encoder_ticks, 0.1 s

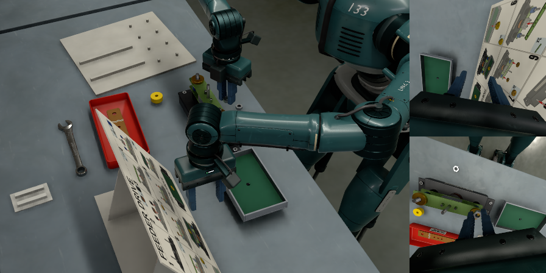R joints 100 27 -97 112 -82 84 -122, 382 -58 144, -1 1 -100, -43 90 1, 16. L joints 98 32 -98 67 -82 89 -60, 578 222 158, 0 -1 -100, 100 -8 0, 50. Torso joints 406. Base. Camera 933 973 1128, -31 -65 -69, -90 44 -2
3188,2359,943,3319,1118,3005,660,16,3166,2415,931,2815,1117,3061,1369,50,406,0,0,2048

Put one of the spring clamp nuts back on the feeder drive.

3175,2353,935,3275,1109,3004,418,0,3166,2415,931,2815,1118,3062,1369,50,406,0,0,2048
